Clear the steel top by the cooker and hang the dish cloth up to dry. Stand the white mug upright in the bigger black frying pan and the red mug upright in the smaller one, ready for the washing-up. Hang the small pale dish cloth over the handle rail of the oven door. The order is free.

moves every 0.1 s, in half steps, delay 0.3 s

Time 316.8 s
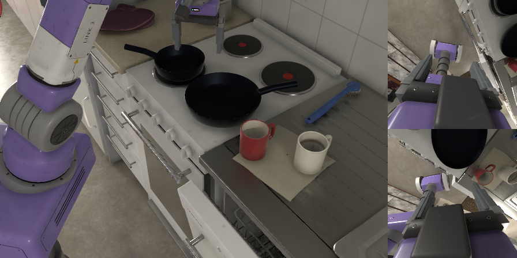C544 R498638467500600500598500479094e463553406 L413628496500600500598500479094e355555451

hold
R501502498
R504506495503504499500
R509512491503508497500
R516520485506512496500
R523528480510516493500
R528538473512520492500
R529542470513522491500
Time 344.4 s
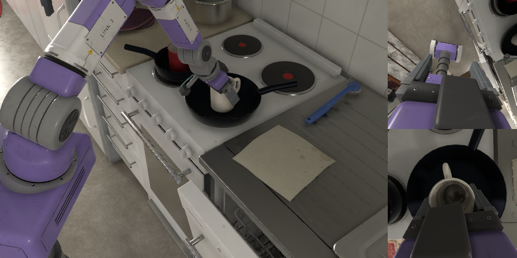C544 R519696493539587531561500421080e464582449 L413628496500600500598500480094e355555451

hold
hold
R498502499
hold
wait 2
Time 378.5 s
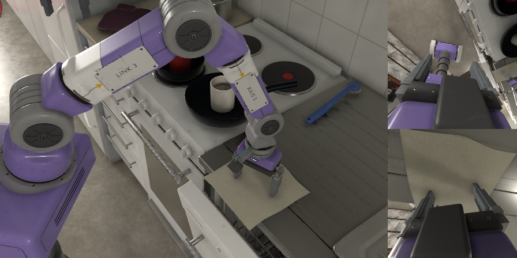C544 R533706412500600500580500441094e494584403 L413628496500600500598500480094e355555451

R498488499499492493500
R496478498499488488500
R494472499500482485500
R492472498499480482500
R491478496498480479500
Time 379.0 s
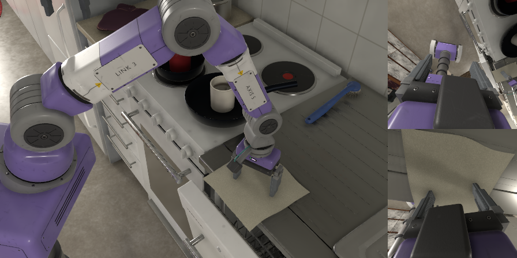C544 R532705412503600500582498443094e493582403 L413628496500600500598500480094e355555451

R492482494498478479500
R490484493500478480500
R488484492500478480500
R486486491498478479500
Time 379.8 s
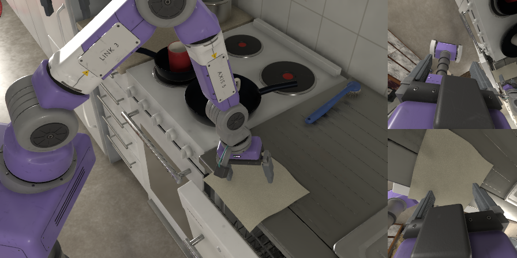C544 R528696410530595504591472471094e484570405 L413628496500600500598500480094e355555451

R485490489499478478500
R484494491500478480500
R484496491500478480500
R485498489498478479500
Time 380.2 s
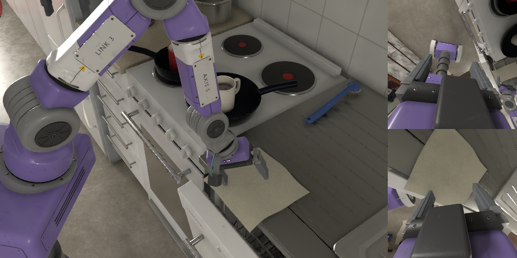C544 R525693407543590510590459486094e482568407 L413628496500600500598500480094e355555451

R485498489498478479500
R485500489500478480500
R482500487500478480500
R481502489500478480500
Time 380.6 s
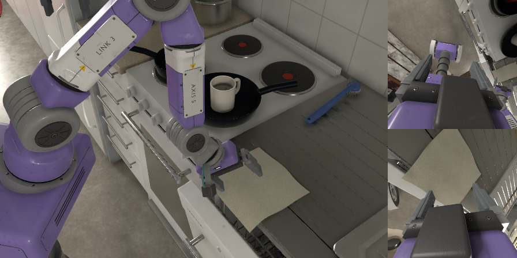C544 R522692405554582517584445501094e483570408 L413628496500600500598500480094e355555451

R482504487500478480500
R484508488500478480500
R484512488498478479500
R486514491499478478500
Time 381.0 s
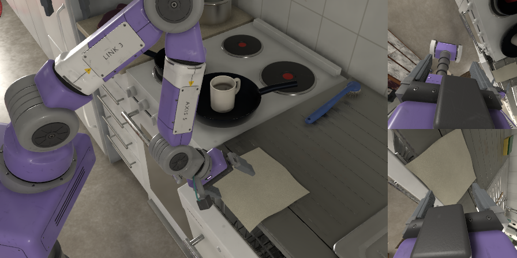C544 R518692403562574527573433514094e489577407 L413628496500600500598500480094e355555451

R491520496500478480500
R499536502501482483500
R510548507501486487500
R519544511499492493500
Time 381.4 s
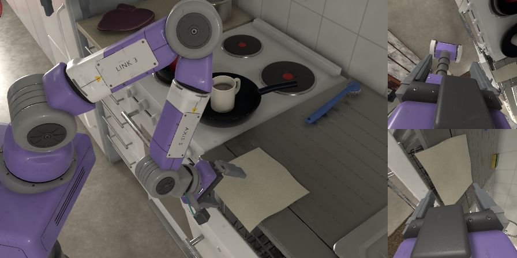C544 R514694400567564537559423526094e497590406 L413628496500600500598500480094e355555451

R523532513
R518518513
R512510508
R505504503
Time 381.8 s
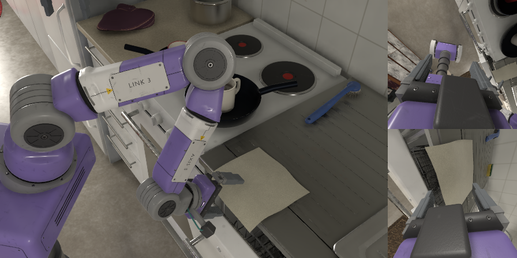C544 R516703401569558544548418532094e502606406 L413628496500600500598500480094e355555451

hold
hold
R500500500
R500500500500500500495
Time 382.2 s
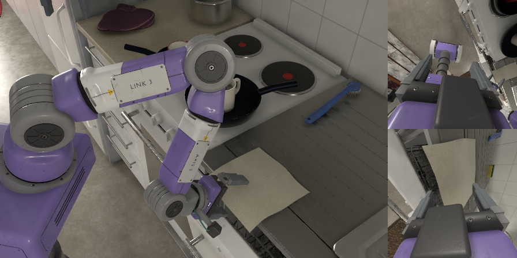C544 R519706403569558544548418532094e502607407 L413628496500600500598500480094e355555451

hold
R500498500
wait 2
R500500500500500500495
hold
R500500500500500500495
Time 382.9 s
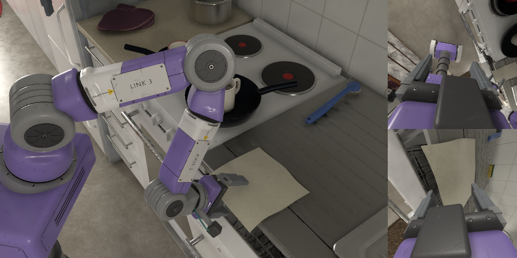C544 R519705403569558544548418532089e502607407 L413628496500600500598500480094e355555451

hold
R500500500500500500495
hold
R500500500500500500495
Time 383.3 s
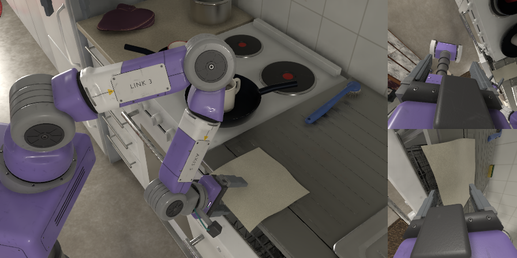C544 R519705403569558544548418532079e502607407 L413628496500600500598500480094e355555451

hold
R500500500500500500495
hold
R500500500500500500495
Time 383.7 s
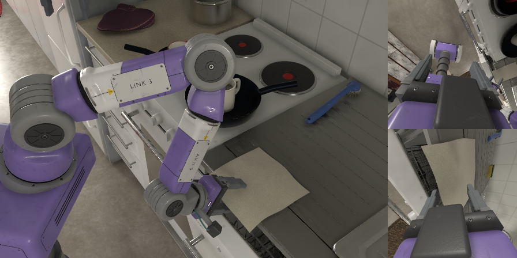C544 R519705403569558544548418532069e502607407 L413628496500600500598500480094e355555451

hold
R500500500500500500495
hold
R500500500500500500495
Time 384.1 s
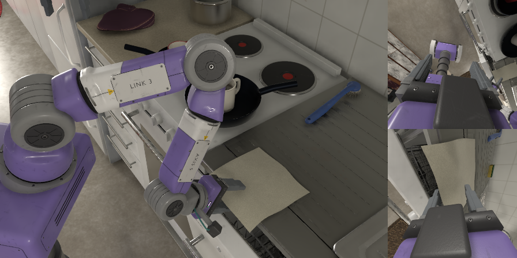C544 R519705403569558544548418532059e502607407 L413628496500600500598500480094e355555451

hold
R500500500500500500495
hold
R500500500500500500495
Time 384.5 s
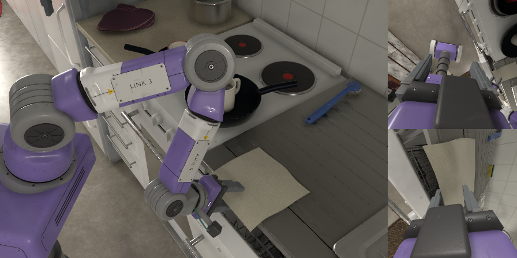C544 R519705403569558544548418532049e502607407 L413628496500600500598500480094e355555451

hold
R500500500500500500495
hold
R500500500500500500495
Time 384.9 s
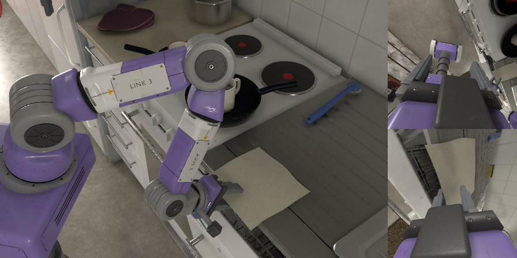C544 R519705403569558544548418532039e502607407 L413628496500600500598500480094e355555451

hold
R500500500500500500495
hold
R500500500500500500495
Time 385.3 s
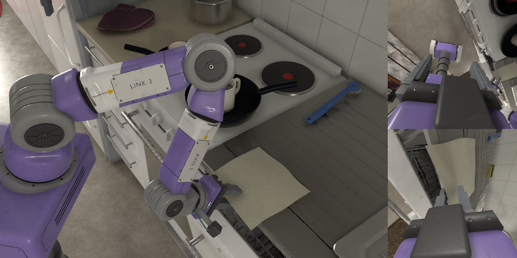C544 R519705403569558544548418532029e502607407 L413628496500600500598500480094e355555451

hold
R500500500500500500495
hold
R500500500500500500496
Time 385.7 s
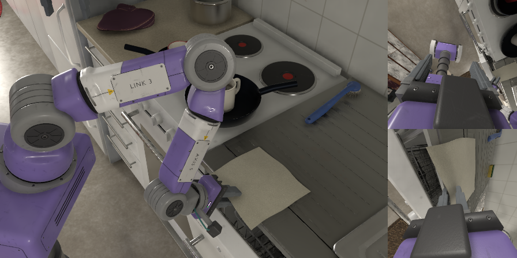C544 R519705403569558544548418532019e502607407 L413628496500600500598500480094e355555451

hold
R500500500500500500497
hold
R498506499499500502497
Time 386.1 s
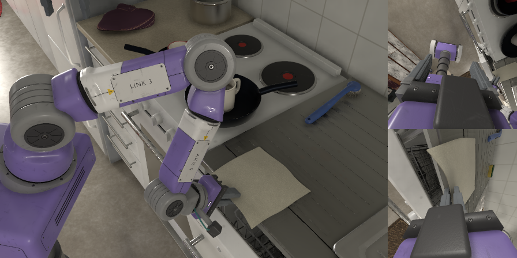C544 R519705403569558544548418532010e502607407 L413628496500600500598500480094e355555451

R498506499
hold
hold
hold
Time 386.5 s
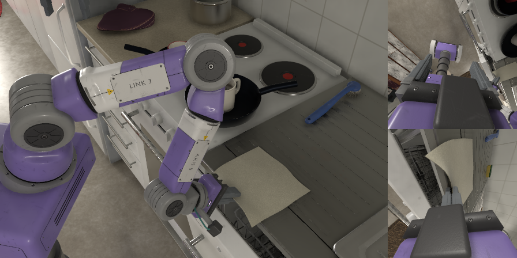C544 R519704404570556545547417531005e502607407 L413628496500600500598500480094e355555451

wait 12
R496506498
R496500498
R500492500495500506500
R501484503494500508497
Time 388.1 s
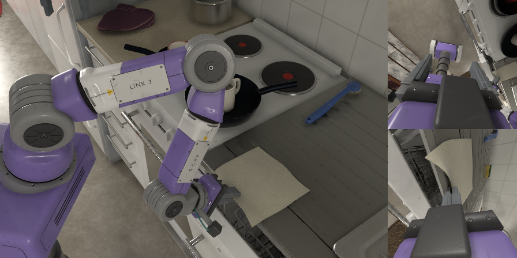C544 R519704404570555545546417530004e502607406 L413628496500600500598500480094e355555451

R504470506494500508500
R506462507494500508500
R510460507494500508505
R512460508493498510500
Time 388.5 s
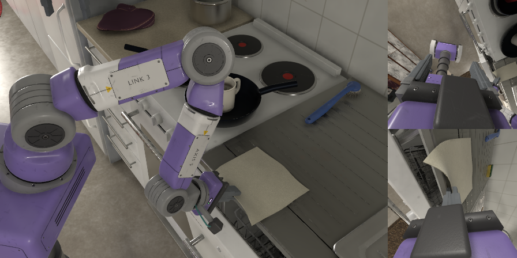C544 R519702404568559544549419532002e501602407 L413628496500600500598500480094e355555451

R514460509492500512500
R516460509491500514500
R515462511491500514500
R512462512491500514500
